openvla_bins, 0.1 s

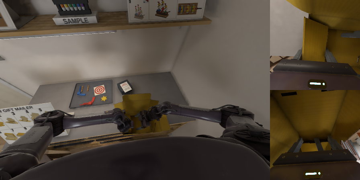R 16 255 711, -57 52 64, 9 81 -58, 90. L -67 279 720, -2 35 94, 100 -8 5, 66. Base. Head -9 54. Camera 1587, 0 -58 -82

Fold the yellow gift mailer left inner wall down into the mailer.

128 128 128 128 128 128 208 128 122 120 127 128 128 152 128 128 128 128 128
